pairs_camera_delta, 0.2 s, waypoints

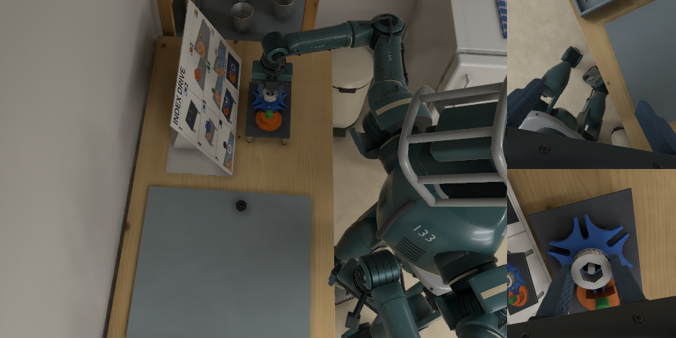R 49 -221 1645, -3 46 89, 100 7 0, 43. L 216 273 1184, -2 45 89, -76 -58 28, 110. Base. Camera 1460, 3 -46 -89

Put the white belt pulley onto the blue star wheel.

R: position x=+0 y=+2 z=+3 grip=-10 | L: position x=+0 y=+0 z=+0 | base forward=+0 left=+0 turn_left=+0.0
